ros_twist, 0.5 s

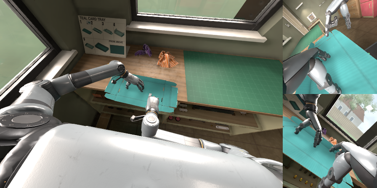R 377 -4 853, 37 -2 -93, 93 -5 37, 71, tips 17 -13 122, 29 105 123, 6 44 75, -13 40 67. L 495 132 817, -2 -3 -100, -2 100 -3, 96, tips 17 11 122, 29 -106 123, 6 -107 125, -18 -107 121. Base. Head 10 60. Camera 111 11 1423, 49 9 -86, 17 -98 0

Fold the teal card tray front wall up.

right_twist: {linear: {x: -0.006, y: 0.023, z: -0.014}, angular: {x: 0.00, y: 0.00, z: 0.00}}
right_gripper: {position: 0.031}
right_thumb: {thumb_x: 0.000, thumb_y: 0.044, thumb_z: -0.026}
right_index: {index_x: -0.004, index_y: -0.042, index_z: -0.022}
right_middle: {middle_x: 0.000, middle_y: 0.000, middle_z: 0.000}
right_ring: {ring_x: 0.000, ring_y: 0.000, ring_z: 0.000}
left_twist: {linear: {x: 0.000, y: 0.000, z: 0.000}, angular: {x: 0.00, y: 0.00, z: 0.00}}
left_gripper: {position: 0.086}
left_thumb: {thumb_x: 0.000, thumb_y: 0.000, thumb_z: 0.000}
left_index: {index_x: 0.000, index_y: 0.000, index_z: 0.000}
left_middle: {middle_x: 0.000, middle_y: 0.000, middle_z: 0.000}
left_ring: {ring_x: 0.000, ring_y: 0.000, ring_z: 0.000}
cmd_vel: {linear: {x: 0.000, y: 0.000}, angular: {z: 0.000}}
head: {pan: 0.00, tilt: 0.00}
